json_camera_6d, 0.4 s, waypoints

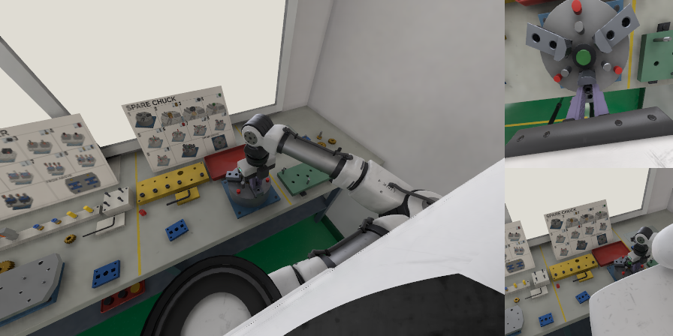R 13 53 589, 0 66 75, 86 -39 34, 15. Base. Head -26 49. Camera 1453, 0 -66 -75
{"arm": {"position": [0.013, 0.053, 0.589], "rotation": [-0.514, -0.645, 0.565, 0.858, -0.386, 0.340], "gripper": 0.015}, "base": [0.000, 0.000, 0.000], "head": [-0.450, 0.849]}

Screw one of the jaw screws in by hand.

{"arm": {"position": [0.012, 0.055, 0.589], "rotation": [-0.217, -0.735, 0.642, 0.976, -0.164, 0.143], "gripper": 0.000}, "base": [0.000, 0.000, 0.000], "head": [-0.450, 0.849]}
